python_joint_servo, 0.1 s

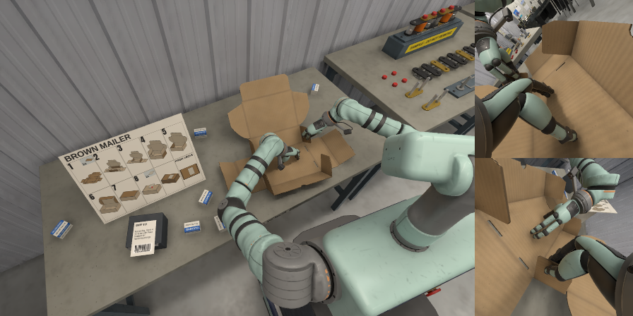R joints 51 48 -38 90 104 -74 -36, 550 -154 69, 27 0 -96, 4 100 0, 0, tips 13 34 104, 18 43 106, 4 44 104. L joints 55 21 -46 82 88 -77 -9, 491 -36 16, 0 -1 -100, -14 99 -2, 81, tips 14 6 103, 18 -88 104, 3 -90 106. Torso joints 232. Base. Camera 26 354 896, 53 -18 -83, -35 -94 -2
right.servo_j([0.894, 0.830, -0.669, 1.570, 1.810, -1.296, -0.632])
right.gripper.move(0.000)
right.move_thumb(0.013, 0.034, 0.104)
right.move_index(0.018, 0.043, 0.106)
right.move_middle(0.004, 0.044, 0.104)
left.servo_j([0.963, 0.370, -0.804, 1.430, 1.537, -1.343, -0.151])
left.gripper.move(0.081)
left.move_thumb(0.014, 0.006, 0.103)
left.move_index(0.018, -0.088, 0.104)
left.move_middle(0.003, -0.090, 0.106)
torso.move(0.232)
base.move(0.000, 0.000, 0.000)

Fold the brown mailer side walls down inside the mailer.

right.servo_j([0.853, 0.846, -0.675, 1.628, 1.782, -1.275, -0.611])
right.move_thumb(0.020, 0.062, 0.088)
right.move_index(0.015, 0.022, 0.095)
right.move_middle(0.004, 0.036, 0.100)
left.servo_j([1.032, 0.408, -0.801, 1.499, 1.600, -1.421, -0.034])
left.gripper.move(0.054)
left.move_thumb(0.012, -0.011, 0.104)
left.move_index(0.018, -0.073, 0.105)
left.move_middle(0.003, -0.078, 0.105)
